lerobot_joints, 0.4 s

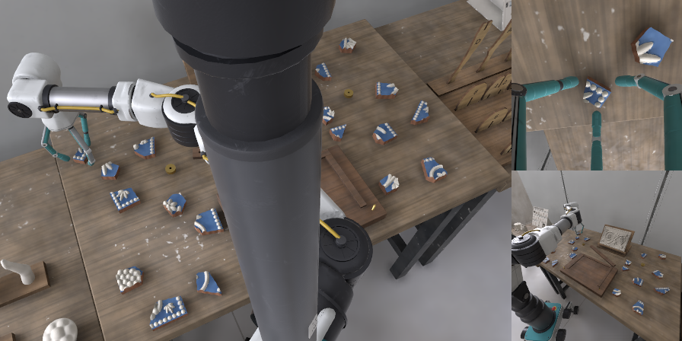R joints 99 19 -96 49 96 -87 -83, 791 -213 20, -1 1 -100, -38 93 1, 63, tips 0 -37 199, 33 19 200, -33 19 200. Torso joints 256. Base. Camera 15 95 997, 30 -45 -84, -83 -56 0
{"j1.pos": 99.0, "j2.pos": 19.4, "j3.pos": -96.3, "j4.pos": 48.8, "j5.pos": 95.5, "j6.pos": -86.9, "j7.pos": -83.0, "grip.pos": 36, "thumb_x.pos": 0.0, "thumb_y.pos": -37.4, "thumb_z.pos": 199.3, "index_x.pos": 32.8, "index_y.pos": 19.0, "index_z.pos": 199.6, "middle_x.pos": -32.8, "middle_y.pos": 18.9, "middle_z.pos": 199.6, "t1.pos": 255.6, "forward.pos": 0.0, "left.pos": 0.0, "turn_left.pos": 0.0}

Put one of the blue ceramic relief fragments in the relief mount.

{"j1.pos": 98.7, "j2.pos": 19.4, "j3.pos": -96.3, "j4.pos": 48.7, "j5.pos": 95.4, "j6.pos": -86.7, "j7.pos": -83.1, "grip.pos": 31, "thumb_x.pos": 0.0, "thumb_y.pos": -32.4, "thumb_z.pos": 199.3, "index_x.pos": 28.8, "index_y.pos": 16.0, "index_z.pos": 199.6, "middle_x.pos": -28.8, "middle_y.pos": 16.9, "middle_z.pos": 199.6, "t1.pos": 255.7, "forward.pos": 0.0, "left.pos": 0.2, "turn_left.pos": 0.0}
